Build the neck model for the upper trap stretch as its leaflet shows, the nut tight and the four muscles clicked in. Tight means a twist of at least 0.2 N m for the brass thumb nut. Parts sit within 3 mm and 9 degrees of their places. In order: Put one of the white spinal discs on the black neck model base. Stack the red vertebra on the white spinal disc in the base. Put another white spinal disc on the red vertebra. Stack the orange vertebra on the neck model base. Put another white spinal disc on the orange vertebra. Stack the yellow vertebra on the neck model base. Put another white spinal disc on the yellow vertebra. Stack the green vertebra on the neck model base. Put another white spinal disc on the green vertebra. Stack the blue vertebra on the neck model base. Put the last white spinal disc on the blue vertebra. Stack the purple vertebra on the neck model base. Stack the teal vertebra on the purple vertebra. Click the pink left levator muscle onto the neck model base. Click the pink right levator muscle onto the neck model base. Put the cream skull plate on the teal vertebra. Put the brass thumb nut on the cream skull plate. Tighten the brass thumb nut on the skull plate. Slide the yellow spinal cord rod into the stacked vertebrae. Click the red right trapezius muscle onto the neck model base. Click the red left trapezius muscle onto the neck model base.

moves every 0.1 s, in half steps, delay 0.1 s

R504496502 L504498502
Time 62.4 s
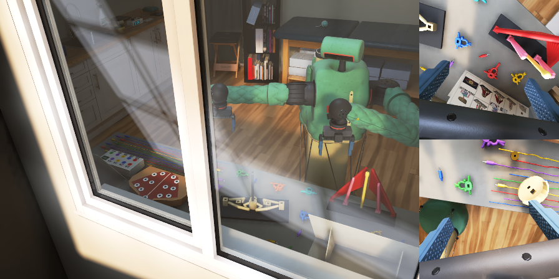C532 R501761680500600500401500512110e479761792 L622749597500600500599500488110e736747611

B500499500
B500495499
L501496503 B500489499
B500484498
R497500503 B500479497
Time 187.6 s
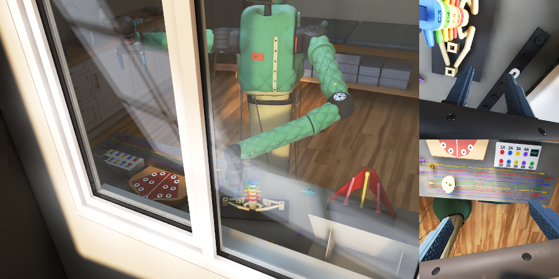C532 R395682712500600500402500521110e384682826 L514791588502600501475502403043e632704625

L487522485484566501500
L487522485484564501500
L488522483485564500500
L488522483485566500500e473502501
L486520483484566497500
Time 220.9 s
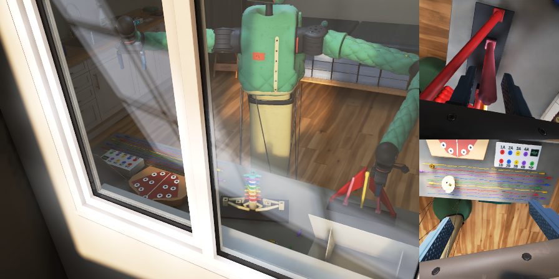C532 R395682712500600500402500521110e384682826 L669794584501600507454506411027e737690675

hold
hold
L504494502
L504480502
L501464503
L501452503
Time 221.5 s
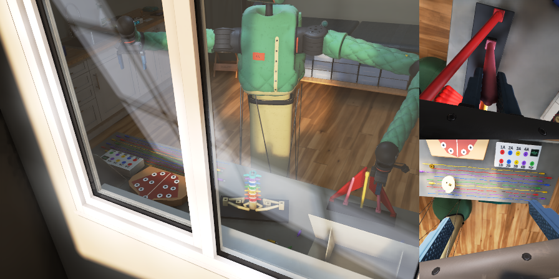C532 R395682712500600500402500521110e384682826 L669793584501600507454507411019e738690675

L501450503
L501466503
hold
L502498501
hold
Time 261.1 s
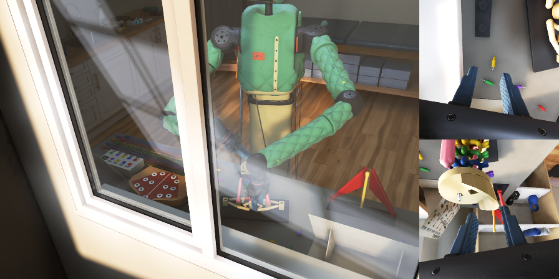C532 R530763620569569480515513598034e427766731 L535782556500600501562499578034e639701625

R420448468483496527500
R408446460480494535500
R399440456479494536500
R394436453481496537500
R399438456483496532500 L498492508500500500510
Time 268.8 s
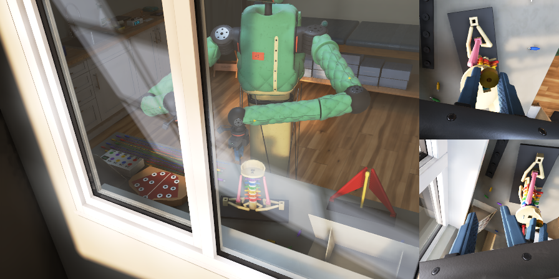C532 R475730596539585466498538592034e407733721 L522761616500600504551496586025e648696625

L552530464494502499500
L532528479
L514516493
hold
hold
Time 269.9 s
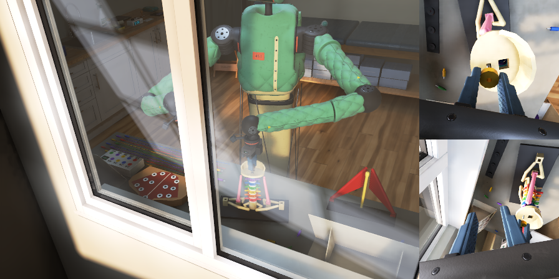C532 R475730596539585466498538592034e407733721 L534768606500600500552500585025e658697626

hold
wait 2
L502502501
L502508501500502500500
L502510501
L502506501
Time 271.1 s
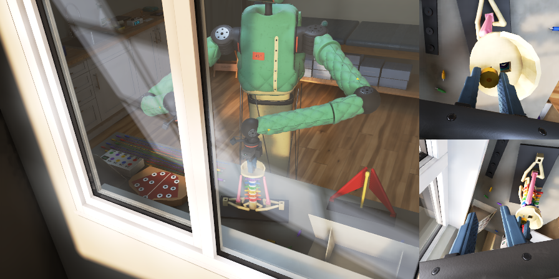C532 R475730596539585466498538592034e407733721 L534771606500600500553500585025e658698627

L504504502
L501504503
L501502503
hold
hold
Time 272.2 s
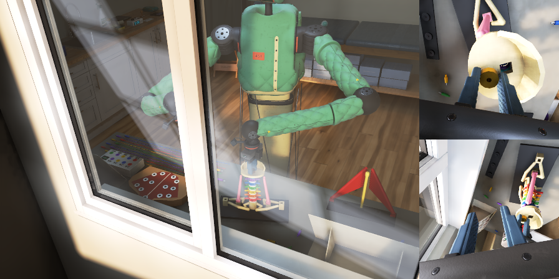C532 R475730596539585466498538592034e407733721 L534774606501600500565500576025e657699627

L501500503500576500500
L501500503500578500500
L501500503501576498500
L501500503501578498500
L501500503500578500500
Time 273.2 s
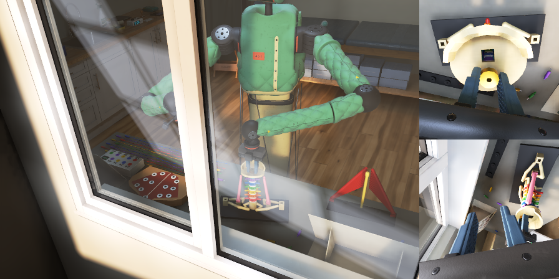C532 R475730596539585466498538592034e407733721 L534774606500600499590499456025e657696626

L501498503501578498500
L501498503501578498500
L501500503500578500500
L501500503500578500500
L501500503500578500500
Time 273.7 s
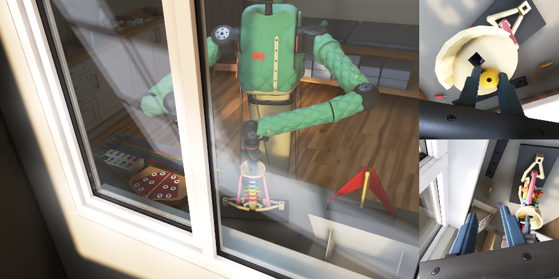C532 R475731596539585466498538592034e407733721 L534774606501600500535499406025e656694626

L501500503502576501500
L501500503502576501500
L501500503500578500500
L501500503500578500500
L501500503502576501500
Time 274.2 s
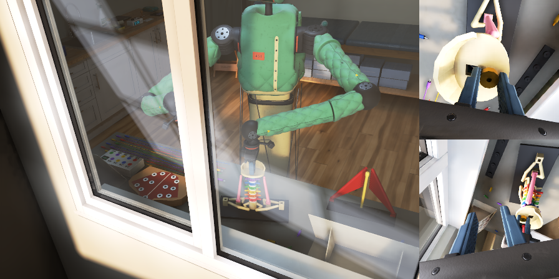C532 R475730596539585466498538592034e407733721 L534774606501600500473500404025e656693625

L501500503502576501500
L501500503500578500500
L501498503500576500500
L501498503500576500500
L501500503500578500500
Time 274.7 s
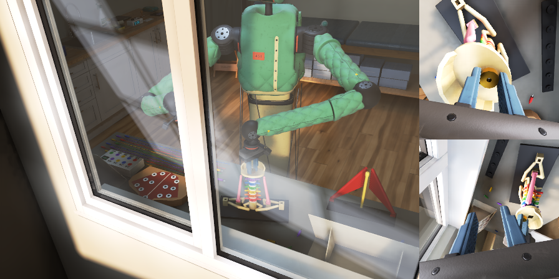C532 R475730596539585466498538592034e407733721 L534774606500600500415500448025e656692625

L501500503500578500500
L501500503500578500500
L501500503501576498500
L501500503501576498500
L501500503500576500500
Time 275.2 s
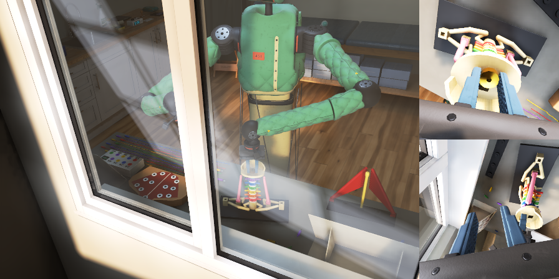C532 R475730596539585466498538592034e407733721 L534774606501600500401501515025e656690625

L501500503500578500500
L501500503500576500500
L501500503500578500500
L501498503500574500500
L501498503500546500500
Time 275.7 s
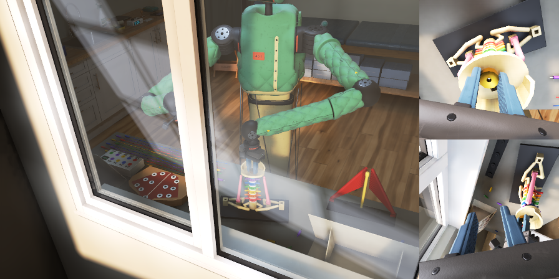C532 R475730596539585466498538592034e407733721 L534774606501600500434501575025e655689625

hold
hold
L504496502
hold
hold
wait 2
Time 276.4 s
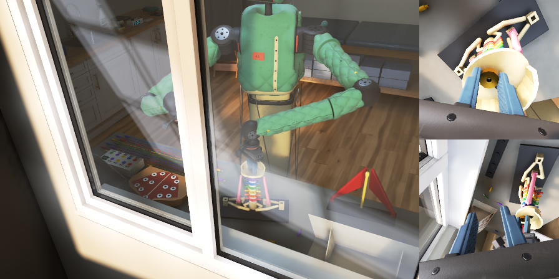C532 R475730596539585466498538592034e407733722 L534774606501600499450501586025e655689625

L503496503500500500514
L503496503500500500510
hold
L502498501
hold
hold
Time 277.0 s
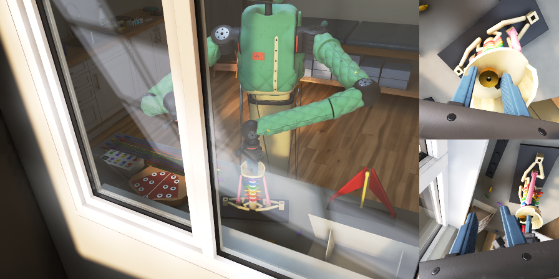C532 R475730596539585466498538592034e407733721 L534774606501600499450501586035e655689625

L504498502500484500500
L501498503499454502500
L501498503499424502500
L503498503499402502500e493520501
L504498502500394500500
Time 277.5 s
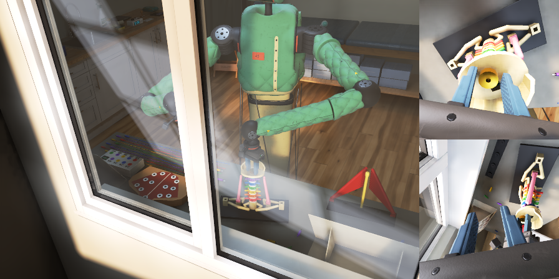C532 R475730596539585466498538592034e407733721 L534774606501600500426501567035e656691625

L502498501500390500500
L501498503500390500500e488524501
L501496503497392501500
L503498503498392499500e488520501
L503498503500390500500
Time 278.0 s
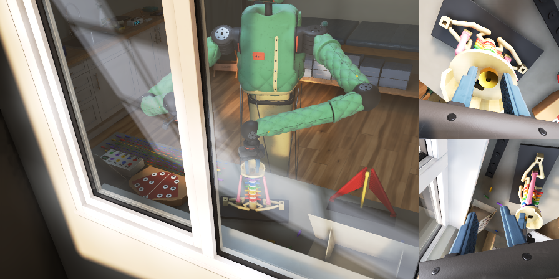C532 R475730596539585466498538592034e407733721 L534774606501600500401501486035e656694626

L502496501499392502500
L502498501499390502500e492526503
L504498502500388500500
L502496501500390500500
L501498503500392500500e488526503
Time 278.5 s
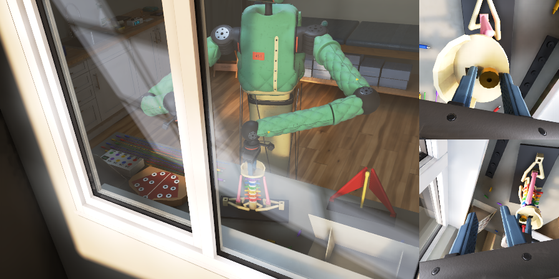C532 R475730596539585466498538592034e407733721 L534774606501600500468500405035e657700627

L503498503498390499500
L504496502497388501500
L504498502499392502500e493530506
L504498502499392502500
L501498503500390500500e489524504
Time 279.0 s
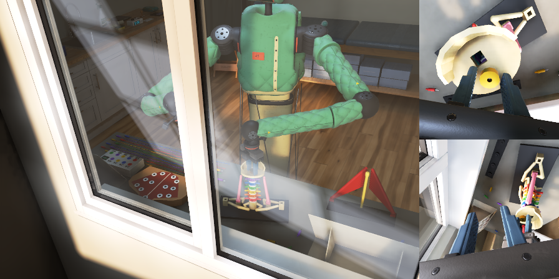C532 R475730596539585466498538592034e407733721 L534774606500600500562499422035e658706628

L501498503500390500500
L501498503500390500500
L503498503499390502500e490530507
L504496502497390501500
L504496502498390499500
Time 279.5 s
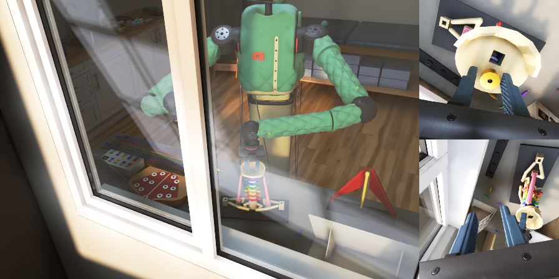C532 R475731596539585466498538592034e407733721 L533774606501600500600499509035e658712630

L501498503500388500500
L502498501499394502500e488530508
L502498501497406501500
L504496502500428500500
L503498503500464500500
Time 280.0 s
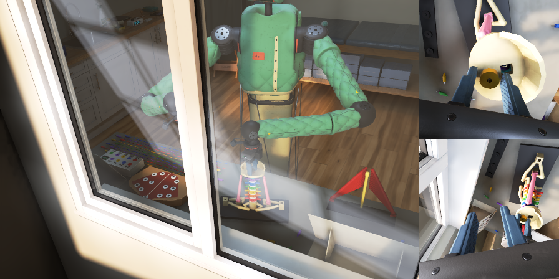C532 R475730596539585466498538592034e407733721 L534774606501600499550500587035e657719632

hold
hold
L504498502500500500465
hold
hold
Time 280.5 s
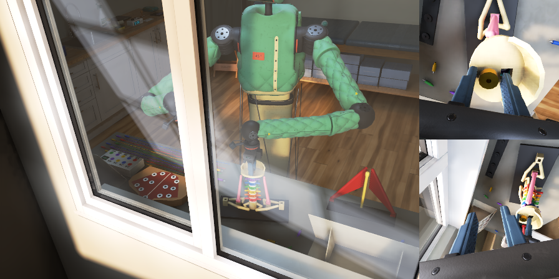C532 R475730596539585466498538592034e407733721 L534774606501600500535500594033e657721633

hold
L501496503500516500500
L501496503500546500500
L501496503500576500500e492476490
L501496503500598500500
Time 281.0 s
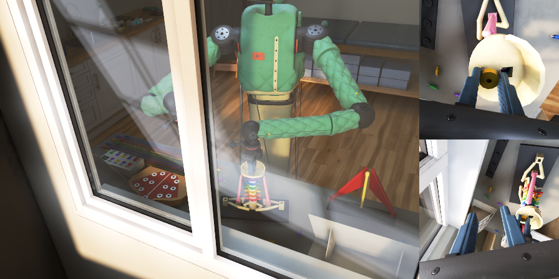C532 R475730596539585466498538592034e407733721 L534774606501600500548500588025e657720632

L501496503500606500500
L502496501500610500500e492474490
L502496501502608501500
L502496501501608498500
L501496503501608498500e486478491
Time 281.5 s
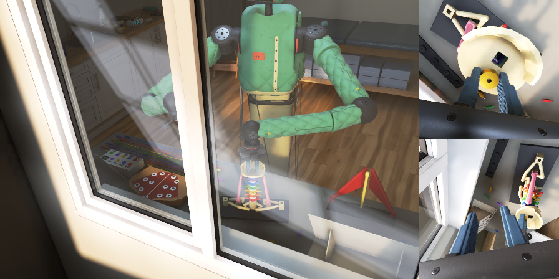C532 R475730596539585466498538592034e407733721 L534774606500600500599500512025e658712630

L501496503500610500500
L501496503500610500500e484476491
L501496503500608500500
L501496503500612500500e486476491
L501496503500612500500
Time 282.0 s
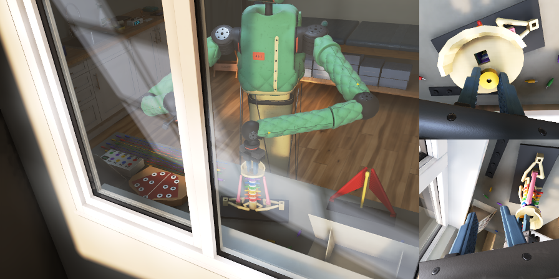C532 R475731596539585466498538592034e407733721 L534774606500600500565499424025e658706628

L501496503500610500500
L501496503501608498500e485482493
L501496503501608498500
L501496503500610500500
L501496503502610501500e489486495
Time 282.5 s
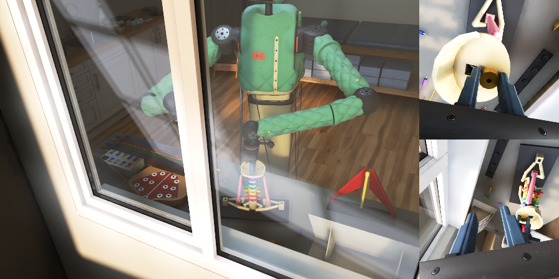C532 R475730596539585466498538592034e407733722 L534774606501600499470500405025e657699627

L501496503502610501500
L501496503501610498500
L501496503501610498500e485486495
L500496504500610500500
L501496503500610500500
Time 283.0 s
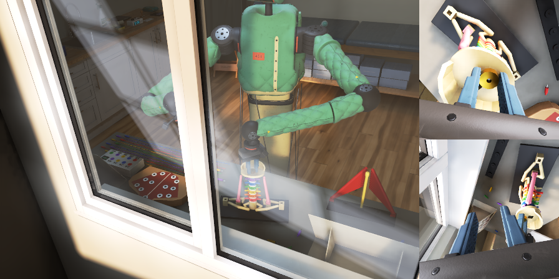C532 R475730596539585466498538592034e407733721 L534774606501600499407500464025e657694626

L501496503501610498500e486490496
L501496503501610498500
L501496503501604498500
L501496503500596500500e488490497
L501496503500572500500
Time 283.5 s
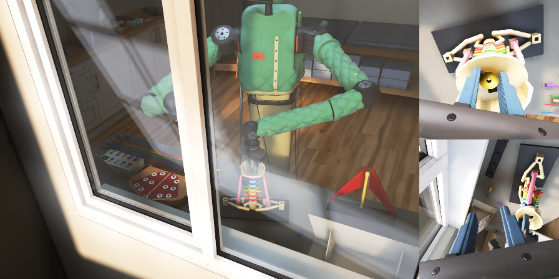C532 R475730596539585466498538592034e407733721 L534774606501600500425501566025e656691625

L501496503500538500500
hold
hold
L504496502500500500500
hold
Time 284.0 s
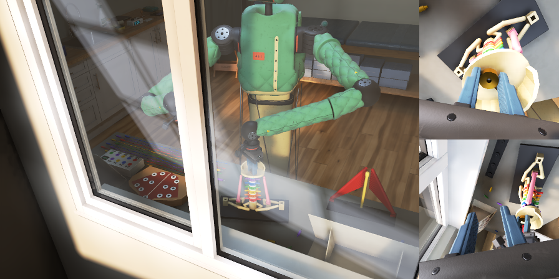C532 R475730596539585466498538592034e407733722 L534774606501600500451501587025e655689625

hold
hold
L501496503500498500515
L501496503500498500509
hold
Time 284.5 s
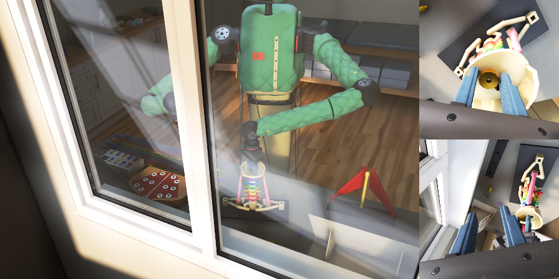C532 R475730596539585466498538592034e407733722 L533774606501600500450501587040e655689625

hold
L504498502500498500500
L504498502499476502500
L504498502499444502500
L503498503500416500500e491516500
L501498503500398500500
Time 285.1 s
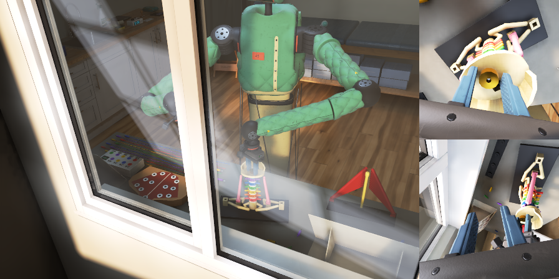C532 R475731596539585466498538592034e407733721 L534774606500600499440501580034e656690625

L501496503500394500500
L504498502500390500500e495522502
L504498502497388501500
L502496501497390501500
L501496503500390500500e490526502
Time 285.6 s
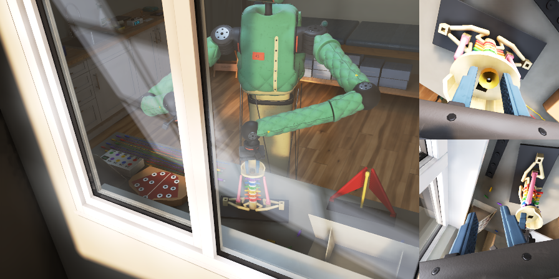C532 R475730596539585466498538592034e407733721 L534774606501600500400501490034e656693626

L503498503500388500500
L501498503500390500500
L502498501499392502500e492524503
L504498502500390500500
L504496502500390500500
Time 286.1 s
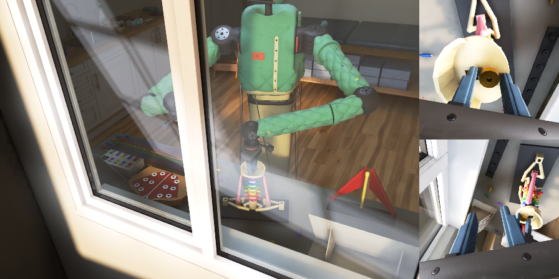C532 R475730596539585466498538592034e407733721 L534774606500600500455500411034e657699627

L501498503500390500500e488526503
L501498503498390499500
L502496501498390499500
L504498502499392502500e493528506
L504498502499390502500
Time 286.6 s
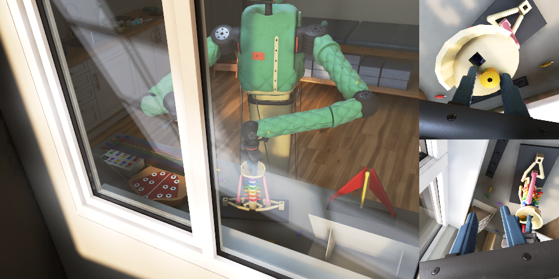C532 R475730596539585466498538592034e407733721 L533774606501600500550499413034e657704628

L503498503499390502500
L501496503500390500500e489530506
L503498503500388500500
L502496501498388499500e489528506
L503500503498392499500
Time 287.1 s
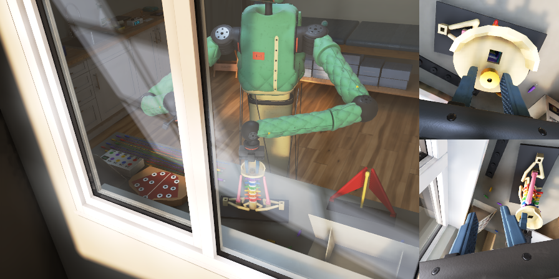C532 R475730596539585466498538592034e407733722 L534774606501600500600499496034e658711630

L502496501499392502500e489528506
L503498503499390502500
L504496502497400501500
L502498501498410499500
L502498501500440500500
